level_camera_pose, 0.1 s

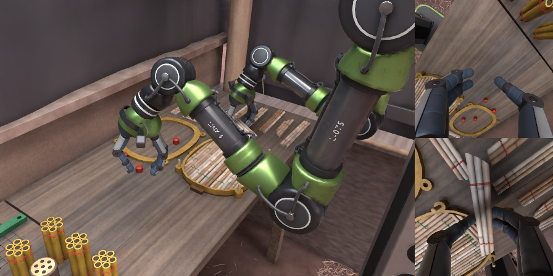R 145 612 1092, 6 99 10, 87 -10 47, 26, tips 0 -22 145, 12 21 146, -12 21 146. L -122 507 681, 0 100 0, -100 0 -8, 36, tips 0 27 145, 12 -26 147, -12 -26 146. Base. Camera 675, 3 53 85, 100 -5 0
R536653523506599510587490547026t500500500i500500500m500500500 L470627420500600500400500492036t500500500i500500500m500500500 B500500500

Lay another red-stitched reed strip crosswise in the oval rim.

R535653514507599513576486563023t500502499i500499500m500499500 Lt500499500m500499500
